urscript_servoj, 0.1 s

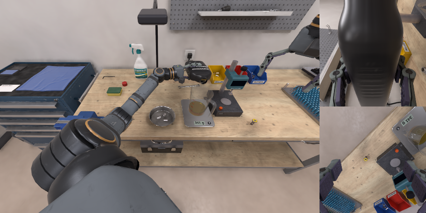R joints 111 -22 2 8 -112 24, 608 20 351, -1 0 -100, 0 100 0, 106. L joints 27 38 72 109 -44 25, 713 361 208, 86 -51 -2, -7 -9 -99, 56. Torso joints 745. Camera 112 60 579, 48 49 -73, 71 -70 0
servoj([1.9290, -0.3867, 0.0433, 0.1417, -1.9470, 0.4165]) # right
rq_move(0) # right
servoj([0.4645, 0.6595, 1.2653, 1.9087, -0.7600, 0.4418]) # left
rq_move(120) # left
set_torso([0.745])

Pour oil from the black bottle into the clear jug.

servoj([1.9368, -0.3865, 0.0299, 0.1443, -1.9406, 0.4155]) # right
servoj([0.4631, 0.6601, 1.2629, 1.8980, -0.7657, 0.4960]) # left
rq_move(143) # left
